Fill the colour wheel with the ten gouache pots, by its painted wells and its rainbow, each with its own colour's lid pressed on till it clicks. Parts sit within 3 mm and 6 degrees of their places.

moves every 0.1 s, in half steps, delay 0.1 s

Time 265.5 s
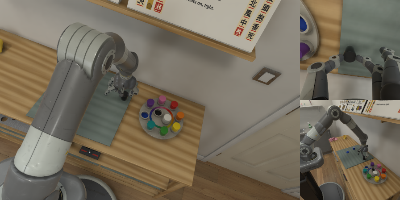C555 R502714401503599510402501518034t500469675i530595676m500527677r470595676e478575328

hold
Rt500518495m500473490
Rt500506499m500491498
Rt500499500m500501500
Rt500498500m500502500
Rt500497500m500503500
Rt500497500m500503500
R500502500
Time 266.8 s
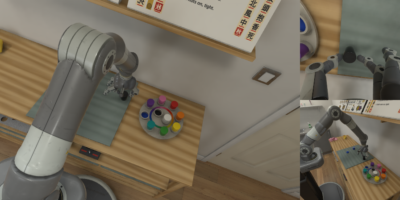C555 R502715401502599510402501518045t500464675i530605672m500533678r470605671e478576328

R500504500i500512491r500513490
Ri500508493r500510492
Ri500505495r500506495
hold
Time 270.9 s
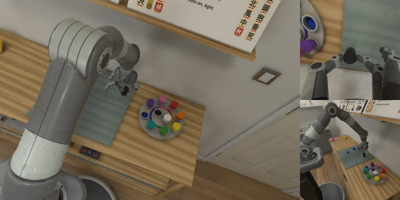C555 R502704401503599510402501518035t500469675i530595676m500527677r470595676e477570323

R504494497
R511490495
R519484492500498500500
R528482489500494500500
R542484483500492500500
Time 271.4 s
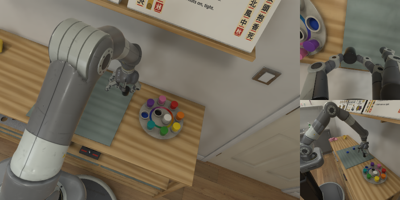C555 R504702400503599510402501518035t500469675i530595676m500527677r470595676e478569322

R555490477500488500500
R570496470500484500500
R579500467500482500500
R581502466500482502500
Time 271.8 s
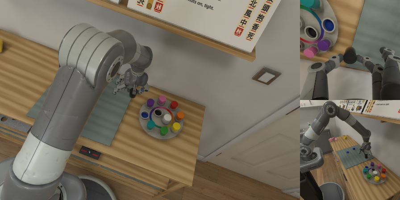C555 R516700395502599510400501509035t500469675i530595676m500527677r470595676e484568317

R581500466500482502500
R581498466500482500500
R581500468500482498500e539512481
R578502469502482500500
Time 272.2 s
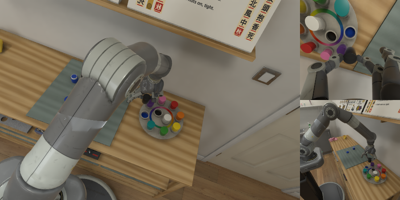C555 R534700387500599510400500494035t500469675i530595676m500527677r470595676e495571312

R576502469500484500500
R564512472500488498500
R543526481500492500500
R519534490
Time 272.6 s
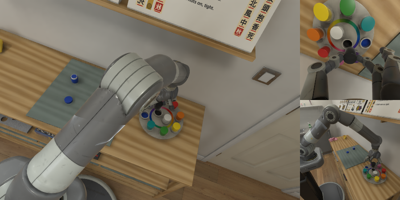C555 R550701381499599510402501482035t500469675i530595676m500527677r470595676e504575308

R506536497
R498528498
R498516500
hold
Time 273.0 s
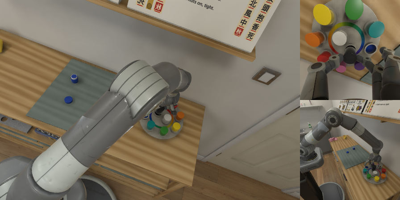C555 R553708379498599510402500480035t500469675i530595676m500527677r470595676e508579309

hold
hold
hold
R498502500501500494500
R496502500503500492500
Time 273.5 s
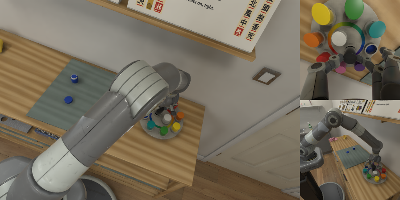C555 R553709379498599510402500480035t500469675i530595676m500527677r470595676e508579310

R496502500503500494500
R500502498500500496500
R500504500
R498506500
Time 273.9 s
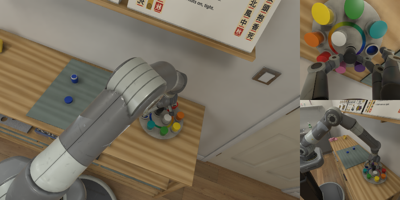C555 R553710379503599512402505480035t500469675i530595676m500527677r470595676e506578310

R500508500
R500508498
R500508500
R500508500
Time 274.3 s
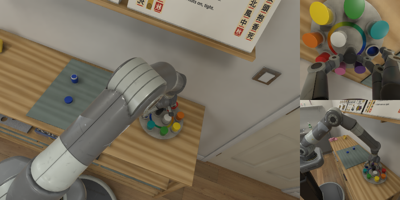C555 R553712379503599511402505480035t500469675i530595676m500527677r470595676e507579311

R500508500
R500508500
R498506500
R500504500
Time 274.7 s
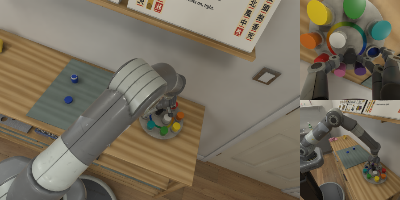C555 R553714379503599511402505480035t500469675i530595676m500527677r470595676e507580311

R500502498
hold
hold
hold
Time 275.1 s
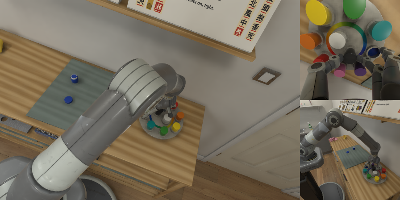C555 R553714379503599511402505480037t500468675i530595676m500528678r470595676e507580311

Rt500507498m500491498
Rt500501500m500499500
Rt500498500m500501500
Rt500497500m500502500
Rt500496500m500503500
Rt500494500i500508496m500507500r500508496
Ri500519490r500517491
Rt500497500i500520488r500520488
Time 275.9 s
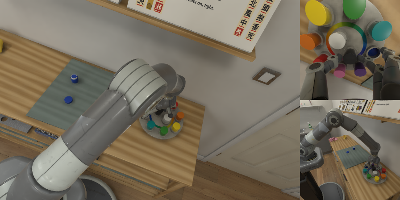C555 R553714379503599511402505480046t500464676i530599674m500533678r470599675e507580311

Ri500516489r500519487
Ri500510491
Ri500512490r500509492
Rr500505495
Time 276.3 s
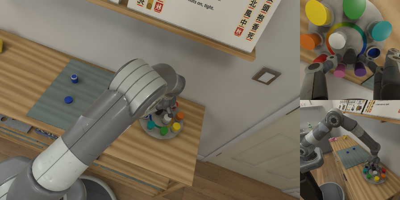C555 R553714379503599511402505480051t500462676i530615665m500536678r470620661e507580311

hold
Ri500503497r500502498
hold
R500496500r500501500
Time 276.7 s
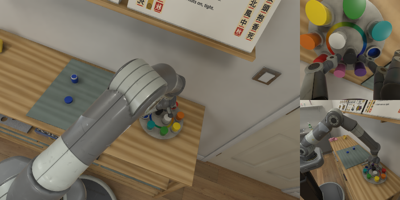C555 R553714379503599511402505480051t500462676i530624657m500536678r470624657e507580311

R500490500
R500480500
R500468500
R492460501
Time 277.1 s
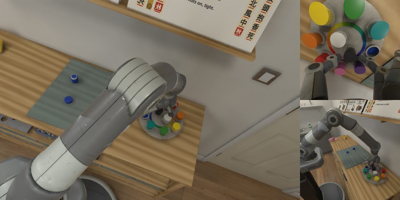C555 R553711379503599511402505480051t500462676i530625657m500536678r470625657e507579310

R478454501
R455464505e462466499
R429482507498502500500
R408496507498506500500
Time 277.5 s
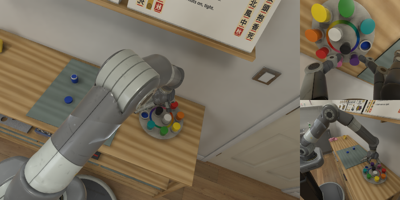C555 R545703380503599512402505481051t500462676i530625657m500536678r470625657e501572309

R401500506498508502500
R401500504496508502500
R403500506496510502500
R402500508496510502500
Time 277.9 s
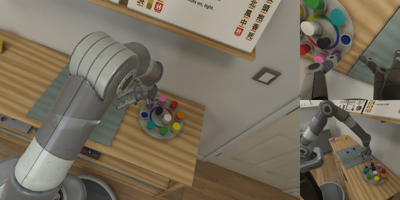C555 R524703381504599509401505486051t500462676i530625657m500536678r470625657e490566311

R400500508496508502500
R398500508498508504500
R399500506498508504500
R401500506496508502500
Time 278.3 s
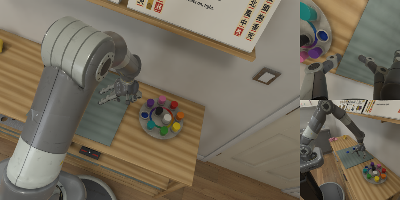C555 R501703383503600507400503494051t500462676i530625657m500536678r470625657e479562313

R400500508496508502500
R398500508498510502500
R400500508498510502500
R401500506496508502500
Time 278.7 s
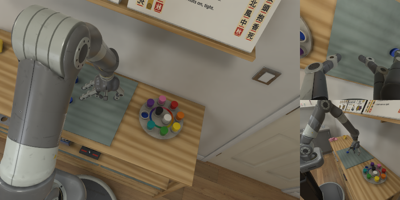C555 R479703384502600505400502501051t500462676i530625657m500536678r470625657e468560315

R401500506496508502500e448500510
R401500506498508504500
R398498508498508504500
R400498508496508502500
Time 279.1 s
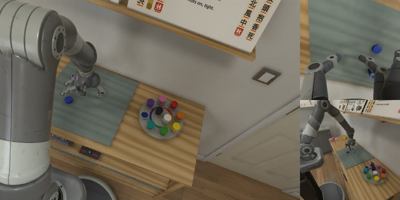C555 R456703385501600502400501508051t500462676i530625657m500536678r470625657e457560317

R400500508496508502500
R403504506498506502500
R411510505
R435528504
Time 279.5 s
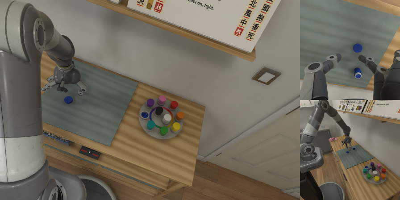C555 R435703387501600500401501513051t500462676i530625657m500536678r470625657e447562320

R468550502
R492556501
R502548500e491524525
R502536500
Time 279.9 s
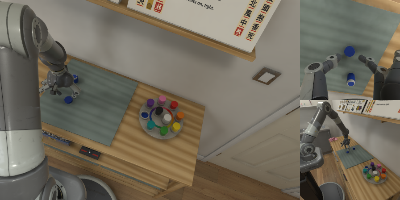C555 R428714387501600499401501513051t500462676i530625657m500536678r470625657e442567326

R500524500
R500512500
hold
R500500498
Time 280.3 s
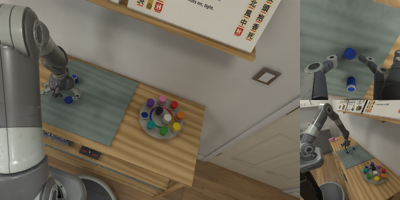C555 R428718388501600500401501513051t500462676i530625657m500536678r470625657e441570329

hold
hold
R500504500
R500508500
R500512500
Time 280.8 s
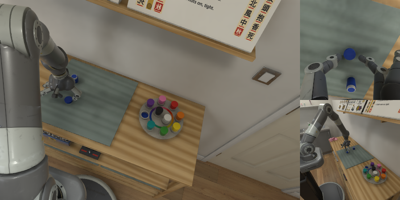C555 R428719387500600500401501513051t500462676i530625657m500536678r470625657e441570329

R502514500
R502514500
R500512500
R500508500
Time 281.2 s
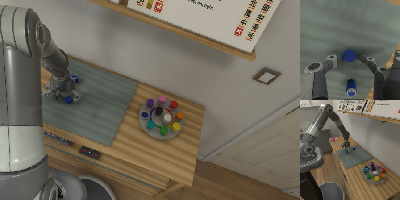C555 R428722387500600500401501513051t500462676i530625657m500536678r470625657e441572331

R500506500
R500504500
hold
Rm500501501
Rt500499501
Rt500503501m500497501
Rt500505500m500496500
Rm500495500
